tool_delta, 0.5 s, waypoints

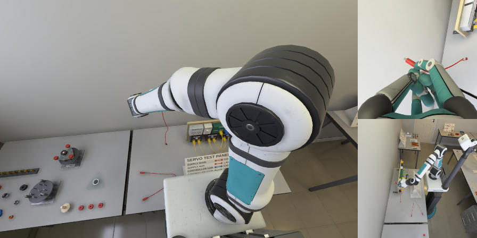R -85 525 522, 20 63 75, -69 64 -34, 17, tips 0 32 88, 5 -5 143, -8 -8 126, -6 3 143, 18 4 103. Base. Camera 1874, 0 80 60, 100 0 0

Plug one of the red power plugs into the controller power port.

R562527553466498472508t500496512i484510486m495490485r514488485l502502490 B500500500
